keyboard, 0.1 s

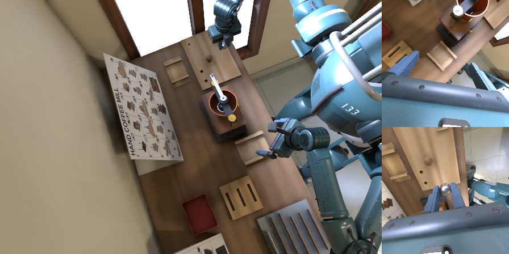R 35 1061 672, 0 100 0, 93 0 36, 24. L 168 1003 279, -41 87 27, 55 0 84, 110. Base. Camera 1241, -8 95 31, 100 9 0

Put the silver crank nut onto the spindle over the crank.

R> d3 r9 s16 x6
